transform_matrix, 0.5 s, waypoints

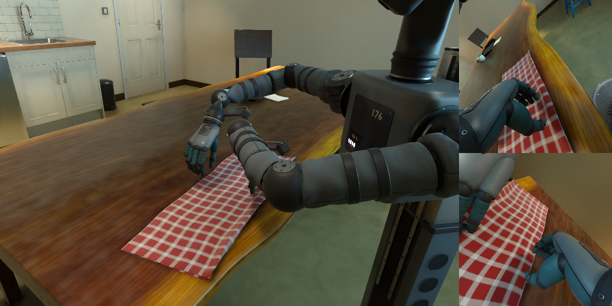R 400 -339 821, 0 0 -100, 63 78 0, 41, tips 15 19 124, 21 75 126, 4 75 125, -12 75 122, -28 77 110. L 269 -220 822, 0 -1 -100, 56 83 -1, 40, tips 15 -19 125, 21 -74 126, 4 -75 125, -12 -75 122, -28 -77 109. Camera 484 502 1277, -17 -89 -43, -99 17 3
right matrix: -0.777 0.630 0.000 0.400 0.630 0.777 -0.001 -0.339 -0.001 -0.001 -1.000 0.821; gripper: 0.041; thumb: 0.015 0.019 0.124; index: 0.021 0.075 0.126; middle: 0.004 0.075 0.125; ring: -0.012 0.075 0.122; little: -0.028 0.077 0.110
left matrix: -0.825 0.565 -0.004 0.269 0.565 0.825 -0.005 -0.220 0.001 -0.007 -1.000 0.822; gripper: 0.040; thumb: 0.015 -0.019 0.125; index: 0.021 -0.074 0.126; middle: 0.004 -0.075 0.125; ring: -0.012 -0.075 0.122; little: -0.028 -0.077 0.109

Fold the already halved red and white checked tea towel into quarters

right matrix: -0.798 0.602 -0.001 0.407 0.602 0.798 0.000 -0.335 0.001 0.000 -1.000 0.819; thumb: 0.015 0.018 0.124; ring: -0.012 0.076 0.122
left matrix: -0.801 0.598 -0.002 0.263 0.598 0.801 -0.002 -0.227 0.000 -0.002 -1.000 0.820; middle: 0.004 -0.074 0.125; little: -0.027 -0.077 0.109
